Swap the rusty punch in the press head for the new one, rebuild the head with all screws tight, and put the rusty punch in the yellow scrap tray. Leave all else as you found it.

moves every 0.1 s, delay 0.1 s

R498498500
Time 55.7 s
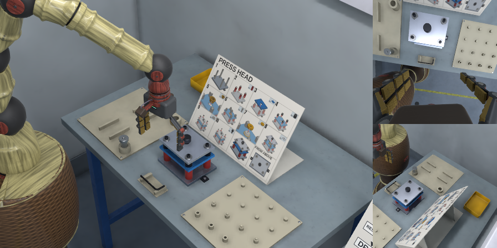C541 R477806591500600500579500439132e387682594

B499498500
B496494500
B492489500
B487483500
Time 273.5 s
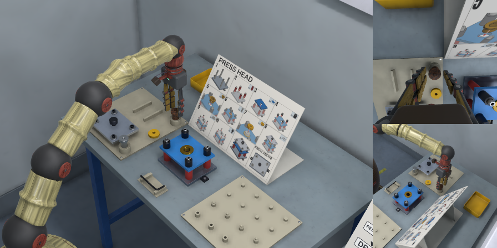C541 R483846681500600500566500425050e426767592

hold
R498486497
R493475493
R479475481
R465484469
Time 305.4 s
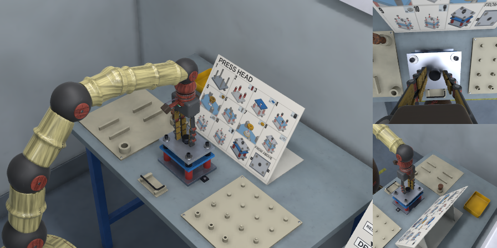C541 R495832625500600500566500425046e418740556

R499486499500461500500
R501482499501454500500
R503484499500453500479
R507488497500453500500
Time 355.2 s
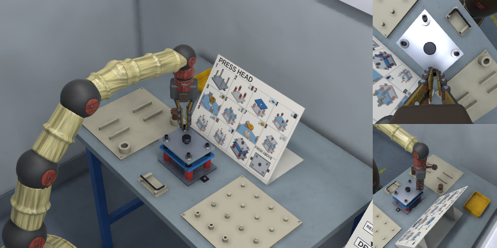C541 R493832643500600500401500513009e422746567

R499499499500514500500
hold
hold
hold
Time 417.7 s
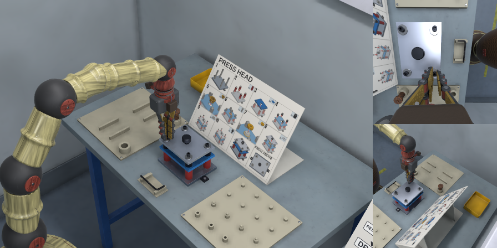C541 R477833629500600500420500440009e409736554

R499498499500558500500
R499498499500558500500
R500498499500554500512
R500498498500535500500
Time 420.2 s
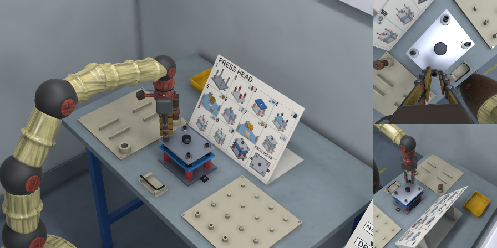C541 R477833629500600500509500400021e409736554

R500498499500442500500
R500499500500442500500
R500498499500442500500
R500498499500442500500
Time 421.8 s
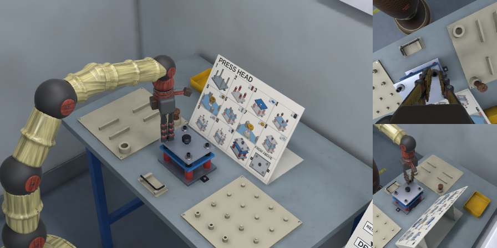C541 R477833630501600500459500591018e409736554

hold
R500498498500501500496
hold
R500498498500500500497
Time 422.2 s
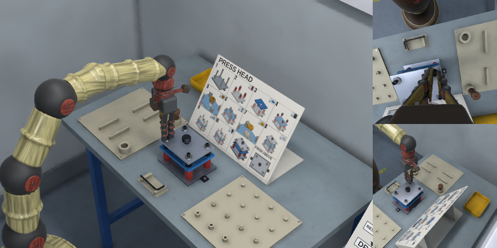C541 R477833630501600500449500586010e409736554

R500498498500500500497
R500498498500500500497
R500498498500500500497
R500498498500504500497
R500498498500524500500
R500498498500546500500
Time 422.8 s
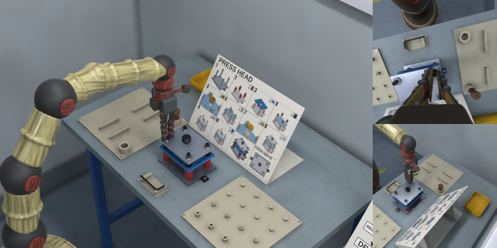C541 R477833630501600500451500587010e409736554

R500498498500557500497
R500498498500559500497
R500498498500558500497
R500498498500558500497
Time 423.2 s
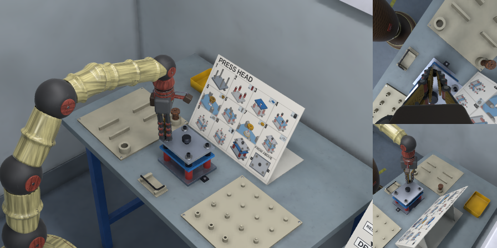C541 R477833630500600500525500597010e409736554

R500498498500559500497
R500498497500559500497
R499498497500559500497
R499498497500558500500
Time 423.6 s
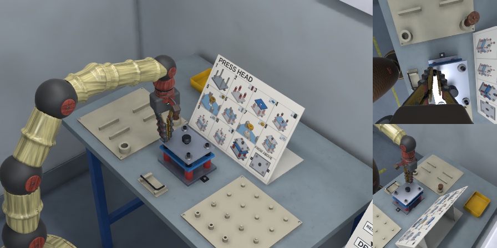C541 R478833630500600500590500544010e409736554

R499499498500558500497
R499499498500559500497
R499498498500559500497
R499498498500559501497
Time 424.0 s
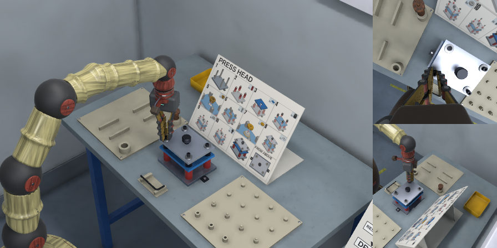C541 R478833630501600500591499459010e409736554

R499498498500558501500
R499498498500558500500
R499498498500558500500
R499499499500558500500
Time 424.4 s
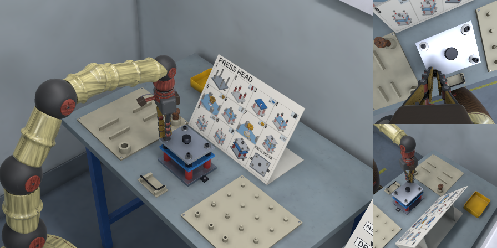C541 R477833629500600500528500404010e409736554

R499499499500558500500
R499499499500558500497
R499499499500558500497
R499499499500558500497
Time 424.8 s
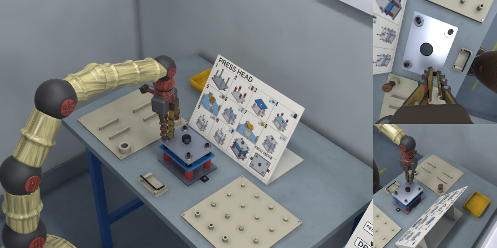C541 R477833629500600500444500417010e409736554

R499499499500558500497
R499499499500558500497
R499499499500558499497
R500499499500554499511
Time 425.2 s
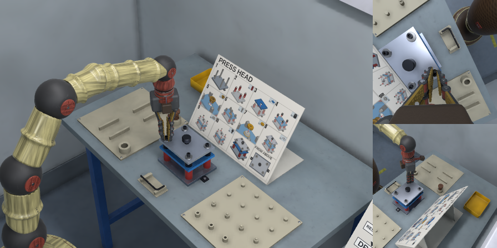C541 R477833629500600500401500489010e409736554

R500499499500535500500
R500498499500514500500
R500498498500503500500
hold
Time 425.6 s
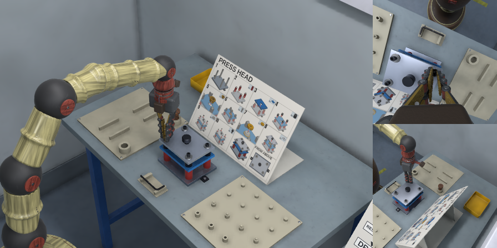C541 R477833630500600500409500542010e409736554

R500499499
hold
hold
hold
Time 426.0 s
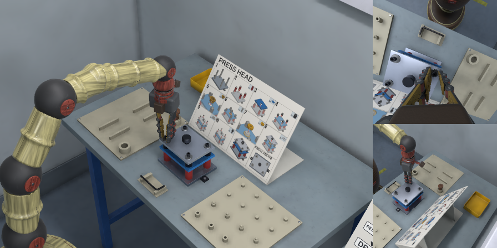C541 R477833630500600500409500542021e409736554

R499498498500476500500
R499498498500452500500
R500498499500443500500
R500498499500442500500
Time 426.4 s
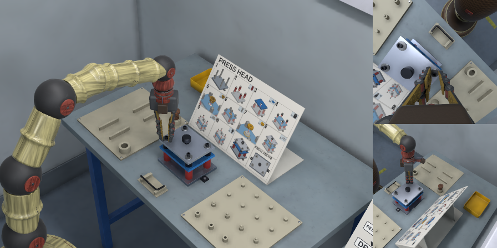C541 R477833629500600500400500497021e409736554

R500498498500441501500
R500498498500441501500
R500499499500442500500
R500499499500442500500
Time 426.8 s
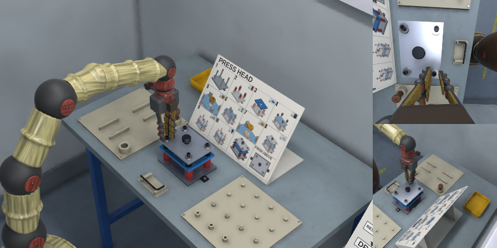C541 R477833629500600500438500421021e409736554

R500499498500442500500
R501498498500442500500
R500498499500442500500
R500498499500442501500
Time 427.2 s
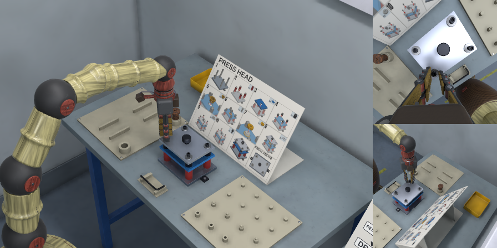C541 R477833629500600500521500402021e409736554

R500499499500442501500
R500499499500442500500
R500498499500442500500
R500498499500442500500
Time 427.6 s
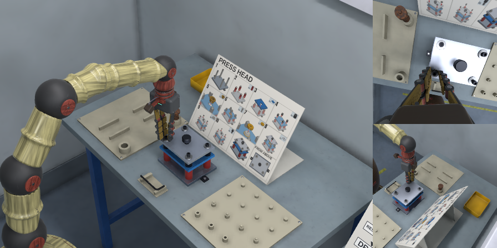C541 R477833629500600500588500453021e409736554

R500499499500442500500
R500499499500442500500
R500498500500442500500
R499498500500442500500
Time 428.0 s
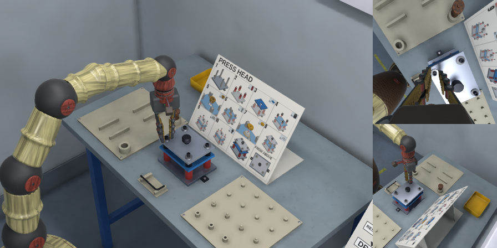C541 R478833629500600500593500537021e409736554

R499499499500442501500
R499499499500442501500
R500498499501442500500
R499498499501442500479
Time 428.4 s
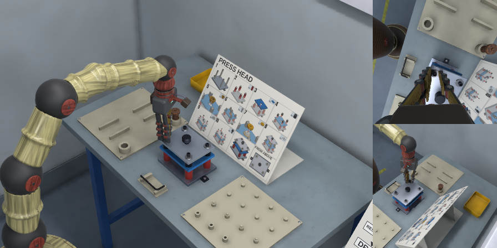C541 R477833630500600500531500595021e410737554

R499498498500442500500
R499499499500446500500
R500499499500466500500
R500498499500488500500
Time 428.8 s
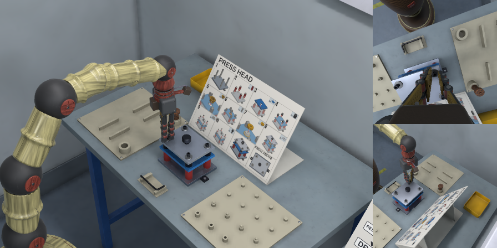C541 R477833630500600500453500588015e409736554

R500498499
hold
hold
hold
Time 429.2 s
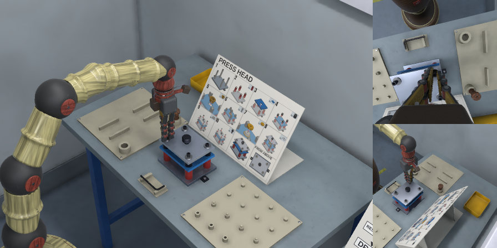C541 R477833630500600500449500586010e409737554

R500498499500523500500
R500498499500547500500
R500498499500556500500
R500498498500556499500
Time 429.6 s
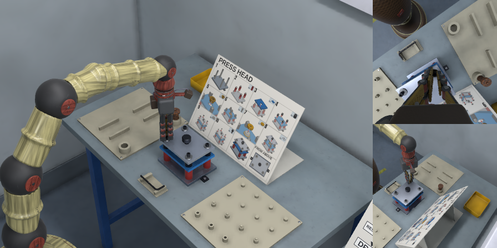C541 R477833630500600500491500600010e409737554

R500498498500556499500
R500498498500556500500
R500498498500556500500
R500498498500557500500
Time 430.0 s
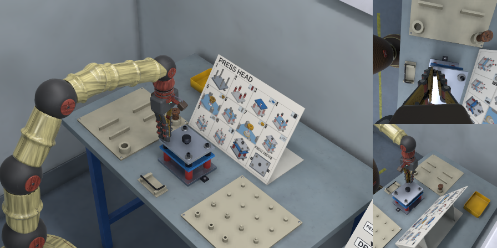C541 R477833630500600500569500573010e409736554

R500498497500557500500
R500498497500556500500
R500498497500556500500
R499498497500557500500
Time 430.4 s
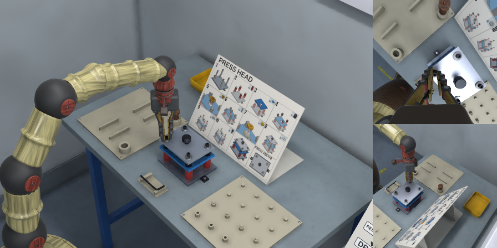C541 R478833630501600500600500497010e409736554

R499498498500557500500
R499498498500556501500
R499498498500556501500
R499498498500557500500
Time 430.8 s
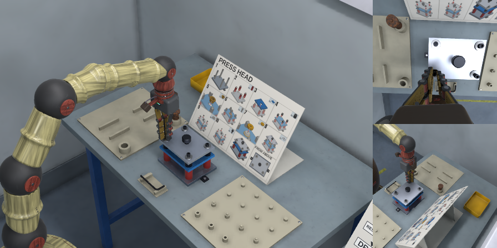C541 R477833629500600501564500423010e409736553

R499498498500557500500
R499498498500556500500
R499498499500556501500
R499498499500553500500
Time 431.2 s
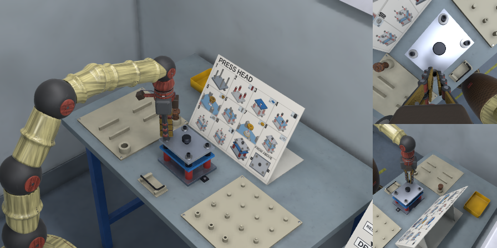C541 R477833629501600500485500401010e409736553

R499498498500534500500
hold
hold
hold
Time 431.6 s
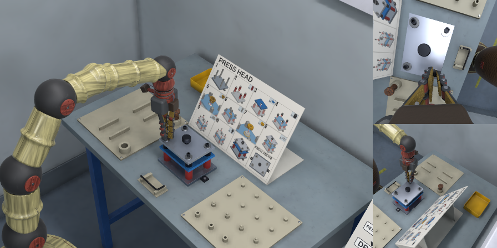C541 R477833629500600500447500415009e409736554

R499498498500500500516
hold
hold
hold
hold
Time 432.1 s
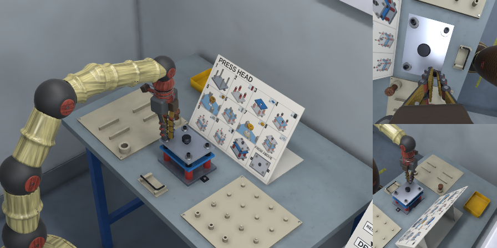C541 R477833629500600500446500416012e409736553

hold
hold
hold
hold
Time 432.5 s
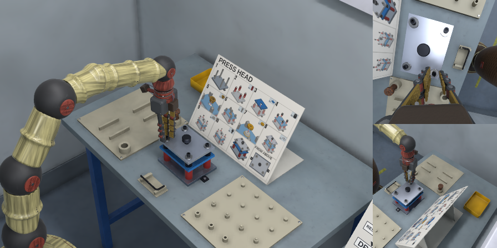C541 R477833629500600500446500416025e409736554

hold
R500492499500479500500
R501485499500459500500
R502482497500452500500
R503484494500451501500
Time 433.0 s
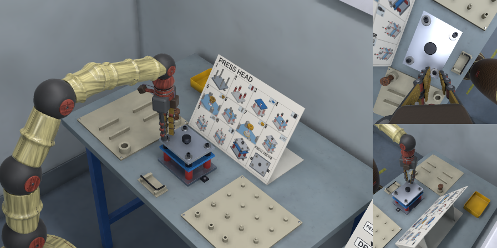C541 R477830629501600500474500403025e409736553

R506487491500450501500
R508489489500450500500
R509491488500450500500
R510493487500450500500
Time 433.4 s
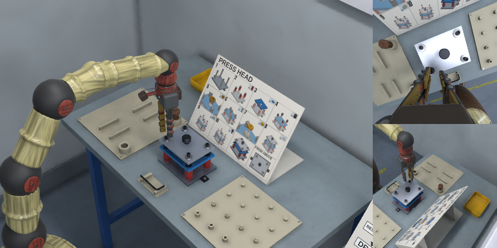C541 R480825626500600500546500411025e409735551

R510495487500450500500
R510496487500450500500
R510497487500451500500
R510498487500451500500
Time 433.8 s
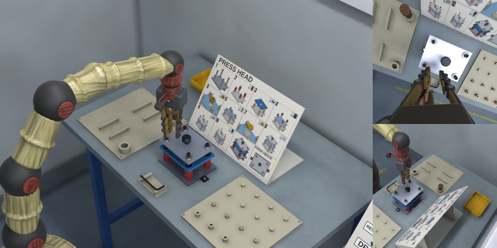C541 R484823621500600500594500467025e410735549

R510499486500450500500
R510499486500450499500
R510499487500450499500
R510499487500450500500
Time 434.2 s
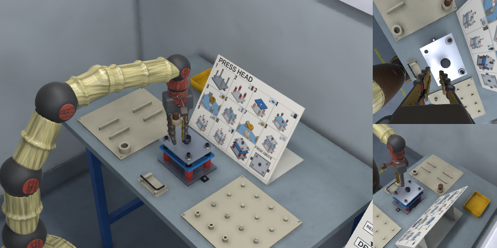C541 R489823616500600500592500540025e411734548

R510500486500450500500
R510501487500450500500
R509503487500450500500
R508505488500451500500
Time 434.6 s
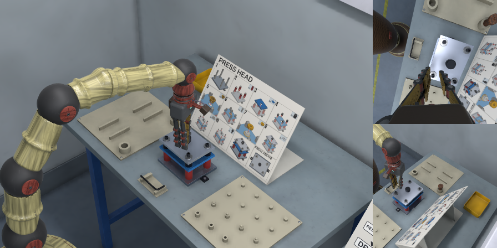C541 R494824610500600500540500592025e413735546

R506507491500455499500
R503508495500461499500
R501505498500477500500
R499500499500492500500
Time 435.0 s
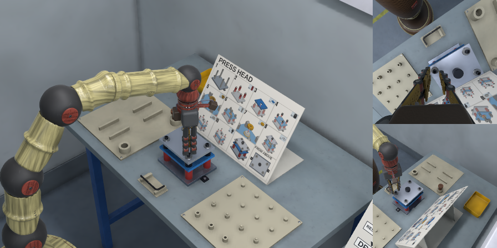C541 R497827607500600500474500597025e414735546

R499498499
hold
hold
hold
